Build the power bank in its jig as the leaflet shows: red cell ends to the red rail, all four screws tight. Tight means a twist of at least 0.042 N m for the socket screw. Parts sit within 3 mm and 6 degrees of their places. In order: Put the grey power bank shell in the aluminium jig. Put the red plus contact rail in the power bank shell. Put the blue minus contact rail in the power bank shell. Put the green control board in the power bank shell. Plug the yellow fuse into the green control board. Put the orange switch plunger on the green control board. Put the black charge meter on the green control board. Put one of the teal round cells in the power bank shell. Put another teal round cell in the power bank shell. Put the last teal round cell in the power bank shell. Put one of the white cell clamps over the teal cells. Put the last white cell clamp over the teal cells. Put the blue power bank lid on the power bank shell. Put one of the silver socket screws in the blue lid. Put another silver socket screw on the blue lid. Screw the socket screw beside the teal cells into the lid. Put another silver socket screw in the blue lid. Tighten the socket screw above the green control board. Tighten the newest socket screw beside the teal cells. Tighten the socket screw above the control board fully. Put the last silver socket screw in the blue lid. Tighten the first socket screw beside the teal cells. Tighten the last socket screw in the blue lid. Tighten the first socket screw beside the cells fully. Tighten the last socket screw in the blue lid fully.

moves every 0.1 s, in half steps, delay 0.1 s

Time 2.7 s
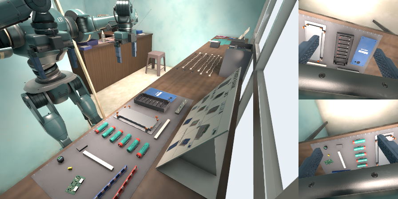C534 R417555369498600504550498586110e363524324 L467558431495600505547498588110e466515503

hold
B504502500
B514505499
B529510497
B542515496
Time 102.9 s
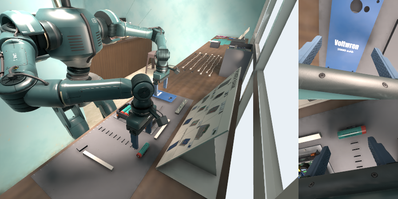C534 R491607338501600497448498415076e418548326 L516608434505600495448498415100e509541510

R503520490
R502512499
hold
hold
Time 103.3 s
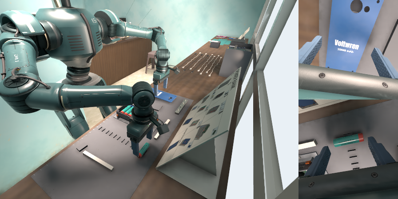C534 R492610336501600497448498415076e419549326 L516608434505600495448498415100e509541510

hold
R500508497
R502516496
R500518497
R502514499
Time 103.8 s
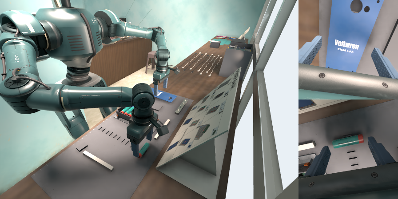C534 R492612336501600497448498415076e419550327 L516608434505600495448498415100e509541510

R500512500
R500508500
hold
hold
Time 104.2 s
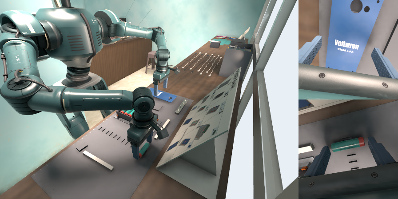C534 R492614336501600497447498415076e419551327 L516608434505600495448498415100e509541510

R500500500500498500484
hold
hold
hold
hold
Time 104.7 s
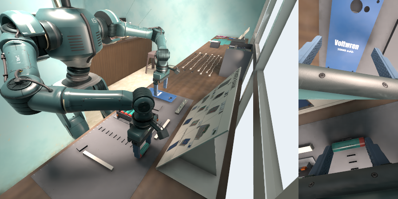C534 R492615336501600497448498414064e419551327 L516608434505600495448498415100e509541510

hold
R500500500500500500495
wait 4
R500486500
R500468500
R500444507
R500432520
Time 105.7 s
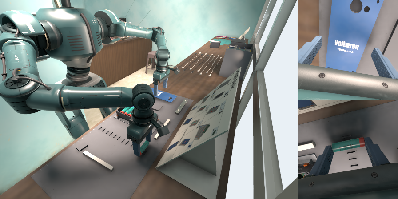C534 R492608336502600497448498414064e419548326 L516608434505600495448498415100e509541510

R499444548
R500468576
R500490606
R499498618
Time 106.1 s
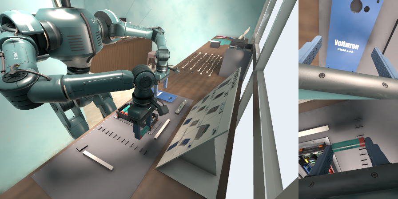C534 R492600351502600497448498415064e421546327 L516608434505600495448498415100e509541510

R498502620
R497498605
R498498577
R501500547
